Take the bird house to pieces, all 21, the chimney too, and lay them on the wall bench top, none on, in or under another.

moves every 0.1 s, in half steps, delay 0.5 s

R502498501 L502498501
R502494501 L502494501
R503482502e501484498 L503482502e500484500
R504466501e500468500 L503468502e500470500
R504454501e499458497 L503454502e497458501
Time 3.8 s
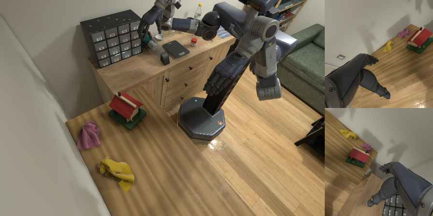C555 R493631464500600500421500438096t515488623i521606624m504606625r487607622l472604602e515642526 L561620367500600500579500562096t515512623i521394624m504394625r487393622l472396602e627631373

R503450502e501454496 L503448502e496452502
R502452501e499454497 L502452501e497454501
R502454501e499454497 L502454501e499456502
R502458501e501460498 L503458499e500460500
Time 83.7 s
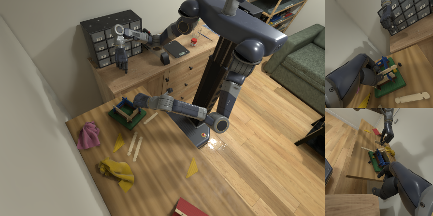C555 R452694459504599485522484404021t515522624i515572626m506543574r490540566l479539560e502681521 L484694387479596517580527446000t515461624i516445626m506456571r490460563l478461557e585681357

L508568497511504510500
L505548498507502508500
L504530500503502504500
L503514499
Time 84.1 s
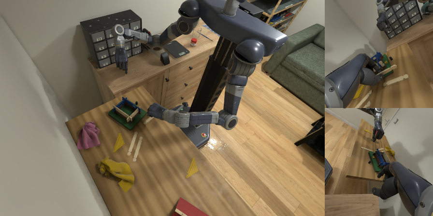C555 R452693459504599485522484404021t515522624i515572626m506543574r490540566l479539560e502681521 L500705381470592526575539447000t515461624i516445626m506456571r490460563l478461557e603693371

L503502499
hold
hold
Lt500498499
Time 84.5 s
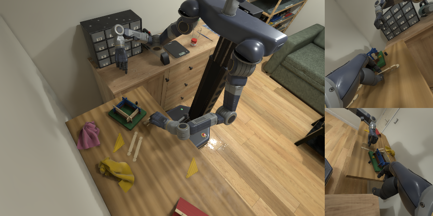C555 R452694459504599485522484404021t515522624i515572626m506543574r490540566l479539560e502681521 L502720380463587533570549448000t515461624i516445626m506456571r490460563l478461557e605696380

Lt500499500i500501500
L503498499t500501500i500499500
Lt500502500i500498500
Lt500504500i500496500
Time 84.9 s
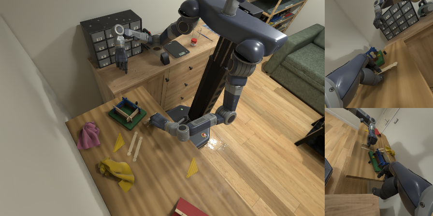C555 R452694459504599485522484404021t515522624i515572626m506543574r490540566l479539560e502681521 L502722380463587533570549448000t515461624i516445626m506456571r490460563l478461557e605697380

Lt500505500i499495500
Lt500511500i499489500m500500502r500500502l500500501
Ll500500502
Lt500510500m500500502r500500502
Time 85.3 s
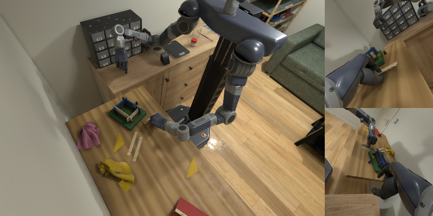C555 R452694459504599485522484404021t515522624i515572626m506543574r490540566l479539560e502681521 L502722380463587533570549448000t515462624i516444626m506456571r490460563l478461557e605697380

Lt500509501m500500502r500500502l501500502
Lt500509501
Lt500509501
Lt500509501
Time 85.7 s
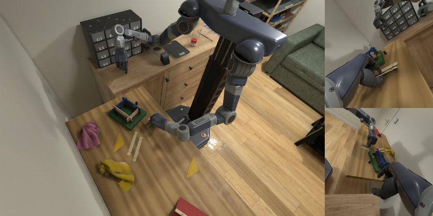C555 R452694459504599485522484404021t515522624i515572626m506543574r490540566l479539560e502681521 L502721380463587533570549448006t515467624i516437626m506456572r490460564l478461557e605696380

L505502498t500509502
L508500497t500509502
L510498494t499509502
L513496493
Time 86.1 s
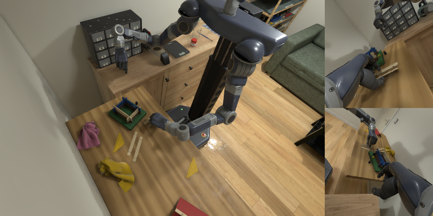C555 R452694459504599485522484404021t515522624i515572626m506543574r490540566l479539560e502681521 L502721380463587533570549448012t515471623i516432626m506456574r490460566l479461559e605696380

L514488491
L514480491500498500500
L503470495502486496500t500499500
L492464503502472492500t500495499
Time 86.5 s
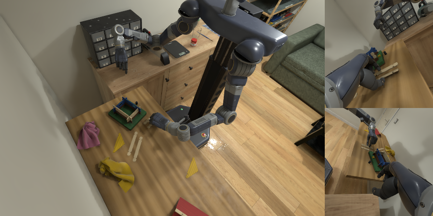C555 R452694459504599485522484404021t515522624i515572626m506543574r490540566l479539560e502681521 L503721380463587533570549448014t515473624i515432626m506456574r490460566l479461559e606697380

L484462505501466489500t501494499
L478462507502466488500
L474466507500466487500t500497500
L472468506500464487500e494498490
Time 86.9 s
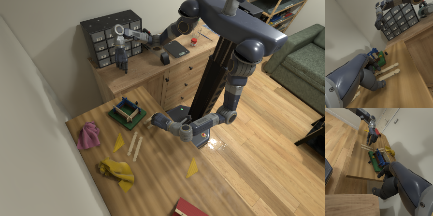C555 R452694459504599485522484404021t515522624i515572626m506543574r490540566l479539560e502681521 L505717378463587532571549449021t514480625i516432626m506456574r490460566l479461559e607697381

L470470505501464489500
L468474506501466489500
L465476507502466488500
L463478506501464489500
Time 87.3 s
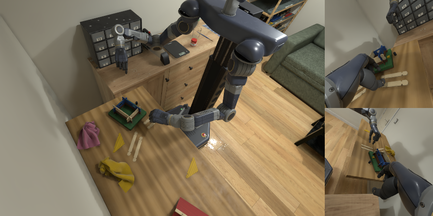C555 R452694459504599485522484404021t515522624i515572626m506543574r490540566l479539560e502681521 L500710378464590524585542470016t515475624i516432626m506456574r490460566l479461559e607698385

L462484507501464489500
L462486507501464489500
L461488506501464489500
L459490506502466488500
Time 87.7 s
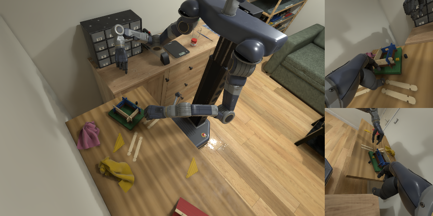C555 R452694459504599485522484404021t515522624i515572626m506543574r490540566l479539560e502681521 L493704379468593515594533494014t515474625i516432626m506456574r490460566l479461559e604697382

L459492506502466488500
L459492506501464489500
L459492506501464489500
L459490506501466489500
